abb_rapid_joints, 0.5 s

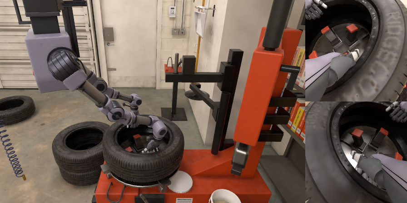R joints 30 -7 34 4 -70 -88, 457 -207 794, -10 -47 -88, -7 88 -46, 0, tips 65 96 80, 24 73 101, 5 66 100, -13 65 98, -33 68 87. L joints 30 -5 33 6 -70 -89, 456 232 793, -11 47 -88, 6 88 46, 0, tips 61 -98 78, 23 -71 100, 5 -66 99, -13 -64 97, -33 -70 91. Torso joints 645. Base. Camera 24 -1109 1732, 38 80 -46, 91 -42 1
T_ROB_R: MoveAbsJ [29.8,-7.0,33.7,3.9,-70.1,-88.3], vmax, fine, tool0;
T_ROB_R: g_MoveTo 0.0;
T_ROB_R: Set_thumb [64.7,95.9,79.9];
T_ROB_R: Set_index [23.5,73.1,101.4];
T_ROB_R: Set_middle [5.0,66.1,100.0];
T_ROB_R: Set_ring [-12.9,65.4,98.0];
T_ROB_R: Set_little [-32.8,67.6,87.1];
T_ROB_L: MoveAbsJ [30.4,-4.8,32.6,5.6,-70.3,-89.1], vmax, fine, tool0;
T_ROB_L: g_MoveTo 0.0;
T_ROB_L: Set_thumb [61.1,-98.3,78.2];
T_ROB_L: Set_index [23.4,-71.4,100.0];
T_ROB_L: Set_middle [5.0,-65.8,98.5];
T_ROB_L: Set_ring [-12.8,-64.5,97.3];
T_ROB_L: Set_little [-33.2,-69.9,90.9];
Set_torso [645.1];
Set_base [0.0,0.0,0.0];

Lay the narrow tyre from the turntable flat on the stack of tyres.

T_ROB_R: MoveAbsJ [26.5,-6.4,45.6,4.3,-78.3,-87.1], vmax, fine, tool0;
T_ROB_R: Set_thumb [63.6,95.9,79.9];
T_ROB_R: Set_index [23.5,67.0,97.2];
T_ROB_R: Set_middle [5.0,62.3,96.9];
T_ROB_R: Set_ring [-13.0,62.0,95.0];
T_ROB_R: Set_little [-32.0,64.2,84.3];
T_ROB_L: MoveAbsJ [26.7,-4.6,45.4,5.7,-78.6,-88.5], vmax, fine, tool0;
T_ROB_L: Set_thumb [64.3,-95.9,79.5];
T_ROB_L: Set_index [23.4,-65.5,96.1];
T_ROB_L: Set_middle [5.0,-62.7,95.4];
T_ROB_L: Set_ring [-12.8,-60.0,93.7];
T_ROB_L: Set_little [-32.2,-64.9,86.9];
Set_torso [646.9];
Set_base [0.0,-0.2,0.0];
